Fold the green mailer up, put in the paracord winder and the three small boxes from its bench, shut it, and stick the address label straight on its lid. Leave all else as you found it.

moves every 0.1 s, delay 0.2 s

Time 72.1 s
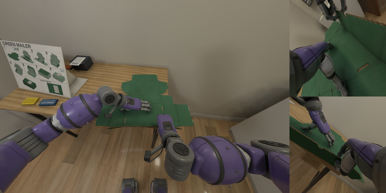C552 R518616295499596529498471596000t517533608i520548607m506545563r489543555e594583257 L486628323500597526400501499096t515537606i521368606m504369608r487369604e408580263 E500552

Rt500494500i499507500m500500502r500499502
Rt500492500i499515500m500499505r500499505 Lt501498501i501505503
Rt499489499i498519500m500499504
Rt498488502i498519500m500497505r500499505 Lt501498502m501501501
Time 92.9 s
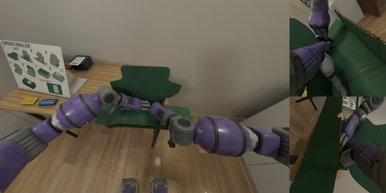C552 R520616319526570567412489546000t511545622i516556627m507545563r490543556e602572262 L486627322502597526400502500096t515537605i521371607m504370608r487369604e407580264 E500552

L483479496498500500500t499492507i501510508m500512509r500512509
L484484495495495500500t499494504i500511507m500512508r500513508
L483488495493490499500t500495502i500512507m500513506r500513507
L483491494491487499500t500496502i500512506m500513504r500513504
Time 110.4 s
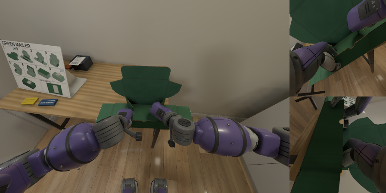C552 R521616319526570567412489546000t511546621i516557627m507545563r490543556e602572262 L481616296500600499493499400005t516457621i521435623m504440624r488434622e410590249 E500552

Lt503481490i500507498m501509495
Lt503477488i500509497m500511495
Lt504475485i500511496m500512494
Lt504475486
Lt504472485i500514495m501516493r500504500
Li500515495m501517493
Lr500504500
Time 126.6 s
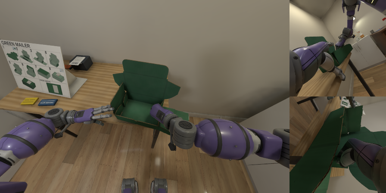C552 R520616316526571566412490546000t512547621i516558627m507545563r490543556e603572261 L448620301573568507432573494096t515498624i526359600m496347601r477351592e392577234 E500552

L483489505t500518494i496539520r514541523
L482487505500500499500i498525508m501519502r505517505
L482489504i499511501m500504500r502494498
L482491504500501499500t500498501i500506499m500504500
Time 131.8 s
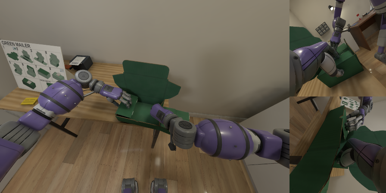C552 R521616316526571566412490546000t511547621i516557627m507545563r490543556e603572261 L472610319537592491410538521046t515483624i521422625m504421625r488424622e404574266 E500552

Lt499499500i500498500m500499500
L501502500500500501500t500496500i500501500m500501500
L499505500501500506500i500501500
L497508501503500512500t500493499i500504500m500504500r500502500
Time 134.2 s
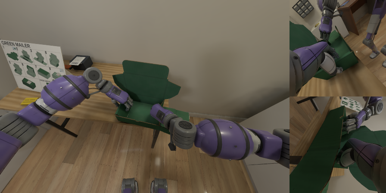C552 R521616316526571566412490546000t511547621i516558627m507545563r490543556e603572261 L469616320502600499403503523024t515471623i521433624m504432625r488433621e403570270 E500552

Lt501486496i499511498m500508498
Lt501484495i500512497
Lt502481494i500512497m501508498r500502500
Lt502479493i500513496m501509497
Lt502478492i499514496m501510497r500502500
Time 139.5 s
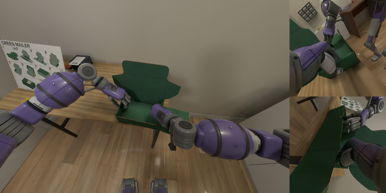C552 R521616316526571566412490546000t511547621i516558627m507545563r490543556e603572261 L468609320510600497403510523030t515476624i521431625m504431625r488430621e401568270 E500552

L488497503
L492507502
L496512501
L499510500
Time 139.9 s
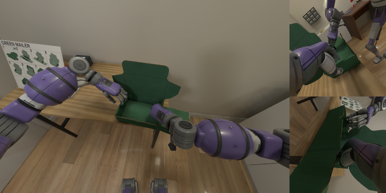C552 R521616316526571566412490546000t511547621i516558627m507545563r490543556e603572261 L465603321514599497404514523030t515476624i521431625m504431625r488430621e400566269 E500552

hold
Lm500499501
hold
L500504500m500499502
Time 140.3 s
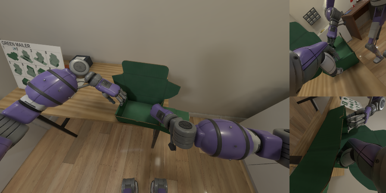C552 R521616316526571566412490546000t511547621i516558627m507545563r490543556e603572261 L464606322515599497404515523031t515476624i521430625m504431624r488430621e400566269 E500552

L503500500500500503500
L506496499500500505500
L511500498501500506500
L513507498502500507500
L510516499502500507500m500500499
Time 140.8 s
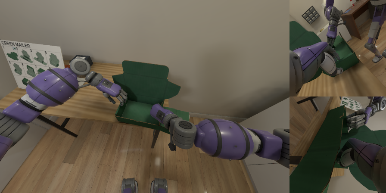C552 R521616316526571566412490546000t511547621i516558627m507545563r490543556e603572261 L465605321511599497403512523031t515476624i521430625m504430626r488430621e400566269 E500552

L504519500502500507500
L501515500
hold
hold
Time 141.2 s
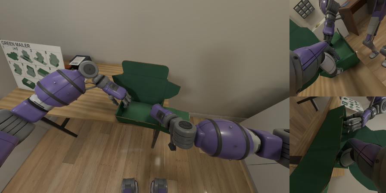C552 R520616316526571566412490546000t511547621i516558627m507545563r490543556e603572261 L468610321501600499403502523031t515476624i521430625m504430625r488430621e403567271 E500552

hold
Lt500496500i500504500m500505500r500505500
hold
Li500504500m500505500r500505500
Lt500497500i500504500m500505500r500505500
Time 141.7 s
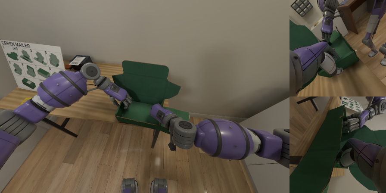C552 R521616316526571566412490546000t511547621i516558627m507545563r490543556e603572261 L468612321500600500403500523029t515475624i521431625m504431625r488431622e403568271 E500552

Li500504500m500505500r500505500
Lt500497500i500504500m500505500r500505500
Lt500497500i500504500m500505500r500505500
Lt500497500i500504500m500505500r500505500
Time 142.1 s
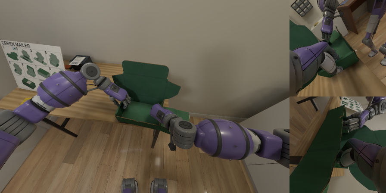C552 R521616316526571566412490546000t511547621i516558627m507545563r490543556e603572261 L468612321500600500403500523019t515471624i521437625m504438625r488438622e403568271 E500552

Lt500497500i500505500m500505500r500505500
Lt500497500i500505500m500505500r500505500
Lt500496501i500505500m500500499r500505500
Lt499501500i500505500m500499499r500500499
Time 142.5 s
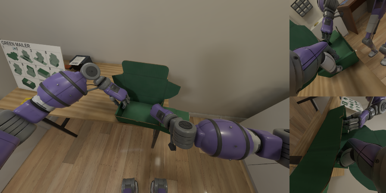C552 R520616316526571566412490546000t511547621i516558627m507545563r490543556e603572261 L468612321500600500403500523010t515468624i521442625m504444626r488444622e403568271 E500552

Lt500494498i500503499m500503499r500502499
Lt502477491i499512494m500509497r500504498
Lt505463482i498520490m501513495r501505498
Lt506459477i498523487m501513493r501507497
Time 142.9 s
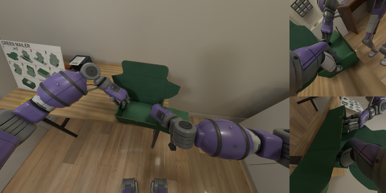C552 R520616316526571566412490546000t511547621i516558627m507545563r490543556e603572261 L468612321500600500403500523007t515468624i521446626m504445625r488445622e403568271 E500552

Li498523488m501513493
Rt502520490i505470487 Lm500514493
Rt500502499i500497499
Rt500499500i500501500
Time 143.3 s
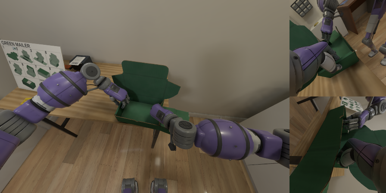C552 R520616316526571566412490546000t511547621i516558627m507545563r490543556e603572261 L468612321500600500403500524003t515465624i521447625m505447625r487446622e403568271 E500552

Ri500502500
Rt501499500i500502500
Rt501498500
Rt502489501i499506498m500500502r500499503
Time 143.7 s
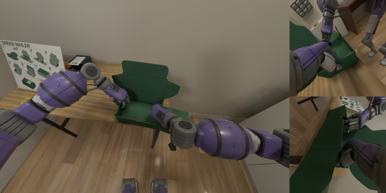C552 R521616316527571565412491546000t510545622i516560627m507545563r490543556e603572261 L468612321500600500403500524003t515465624i520447625m501447625r487447621e403568271 E500552

Rt503482502i499510498m500500504r500499505
Rt503481502m500499504r500499505
Rt504484501i500505500m500499507r500499506 Lt504460478i499524487m504513493r501503499
Rt503489501m500500504r500499505
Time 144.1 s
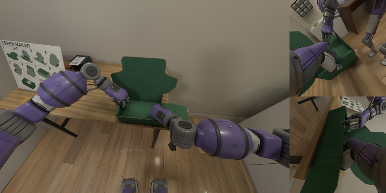C552 R521616316527571565412491546010t513531623i515568625m507545566r490542560e603572261 L468612321500600500403501524002t516465624i520446625m501448625r488449621e403568271 E500552

Rt502493500m499501504r500499504
Rt501496500i500499500m499500502
Rt501499500m500500502
Rt501501501m500500502 Lm504514492
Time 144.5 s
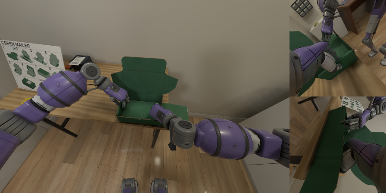C552 R521616316527571565412491546024t516518624i515571626m506544571r490540566e602572261 L468612321500600500403501524002t516465624i520446625m501448625r488449621e403568271 E500552

Rt500502501m500500502
Rt500503500
Rt499504500
hold
R500500499t499503500
Rt499502500
hold
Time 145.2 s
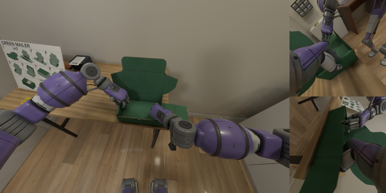C552 R521616316527571565412491546020t516522625i515570626m506544574r490540566e603572261 L468612321500600500403501523003t516465624i520446625m502448625r488449621e403568271 E500552

Rt500501500
hold
R499499500t500501499 Lt503460478m503515491r500503499
R498494498496501502500
R498487497492502504500
R498483496490503504500e501489511
R498483495490504504500
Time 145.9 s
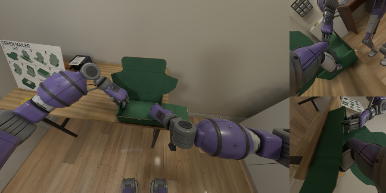C552 R520615315526573564412491547018t515524624i515570626m506544574r490540566e603572261 L468612321500600500403501523003t516465624i520446625m503448625r488449621e403568271 E500552

R499483494488505505500t500499501
R500483494486506506500
R501482494485507506500
R502484493486508506500
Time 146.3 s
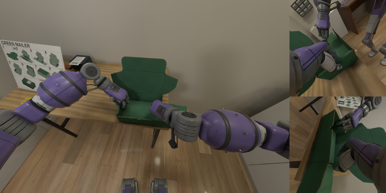C552 R519609312524583550415493553018t515524624i515570626m506544574r490540566e603568265 L468612321500600500403501523003t516465624i521446625m504448625r488449621e403568271 E500552

R509488495487508506500 L501500498500499501500
R517492499488508505500 L502500497500497501500
R522494501489507505500 L503500496500496500500
R523494501489507505500 L503500496500496500500
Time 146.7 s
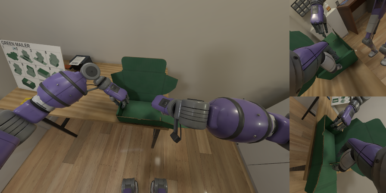C552 R521603309521593530422497562019t515523625i515570626m506544574r490540566e604563267 L468612320500600500403500523003t516465624i521446625m504448625r488449621e403568271 E500552

R524494501489508505500 L503500496500496500500
R524495500489508505500e517479487 L503500496500496500500t502460478
R524498497490508506500 L503500496500495500500
R524501494490509508500 L504499495500495500500e495497496
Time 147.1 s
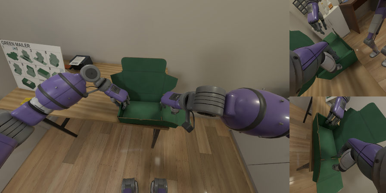C552 R530600309516598513429503570019t515523625i515570626m506544574r490540566e611556262 L470612319500600500402500518003t516465624i521446625m504448625r488449621e402568269 E500552

R524503492490510509500 L504499494500494500500
R524503491490511509500 L504499495500494500500
R523503490490511508500 L504501494500494500500
R522502491491510508500 L504500495500494500500
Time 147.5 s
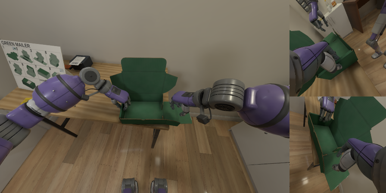C552 R540601306506600497438506578019t515523625i515570626m506544574r490540566e619548254 L471611317500600500401500510003t516465624i521446625m504448625r488449621e400568267 E500552

R515502494494506506500 L503499496
R506501498
L500500500
hold
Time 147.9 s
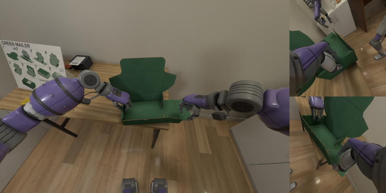C552 R548602302494599485448510585019t515523625i515570626m506544574r490540566e623541244 L472611315500600500400500503003t516465624i521446625m504448625r488449621e398568266 E500552

R500500500
Rt500497500i500504501m500500503r500500501
Rt500487502i500515502m499502519r500498512
Rt500475501i502523501m498522541r498509538
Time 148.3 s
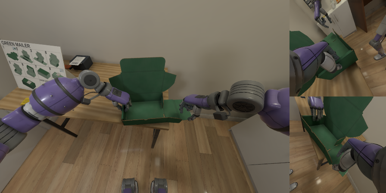C552 R548602302494599484448510585019t515523625i515570626m506544574r490540566e623541244 L473611315500600500400500503003t516465624i521446625m504448625r488449621e399568265 E500552

Rt500470498i503528497m498547545r497538552
Rt500478496i502520496m499558528r496564539
Ri504511498m500536509r499555515 Lt501461478m501516490r500502499
Rm500519500r501525501
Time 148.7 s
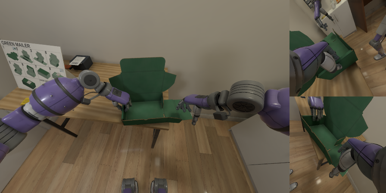C552 R548602302494599484448510585077t515495625i517599626m504576623r487562616e623541244 L473611315500600500400500503003t516465624i521446625m504448625r488449621e399568265 E500552

Rr501510498
Ri501500500 Lm500515491
hold
hold
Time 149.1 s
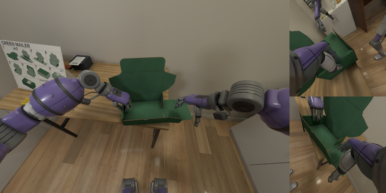C552 R548602302494599484448510585096t515488623i521606624m504605625r488604622e623541244 L473611315500600500400500503003t516465624i521446625m506448625r487449621e399568265 E500552

Lm502516490
hold
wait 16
R508504497498501502500t500504501i500497501m500499500r500498500 L500502500
R516508494496502504500t500512502i500489501m500493500r500492500 L500504500
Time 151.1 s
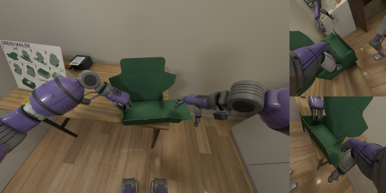C552 R548602302494599484448510585096t515488623i521606624m504606625r487606621e623541244 L473611315500600500400500503003t515465624i520446625m504448625r487449621e399568265 E500552

R521511492496502504500t500517501i500484501m500488500r500487500 L500505500
R520512491496502504500t500514501i500488500m500488500r500487500 L500507500
R513514486496502505500t500511500i500489500m500488500r500487500
R505514482495502505500i500495500m500488500r500488500
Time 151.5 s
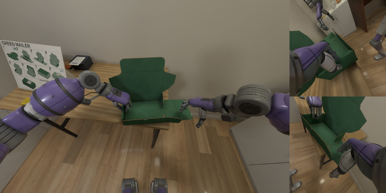C552 R554605299489597480449512585077t515502624i521592625m504596625r488595621e625538240 L472612315500600500400500503003t515465624i520447625m504448625r487449621e399568266 E500552

R502515479495502504500t500505500i500495500m500490500r500494500 Lt501461479r500501500
R499514480495502504500t500504500i500496500m500495500r500496500
R489513484497502503500t500504500i500497500m500499500
R479511488499502501500t501516498i500491499m500496499
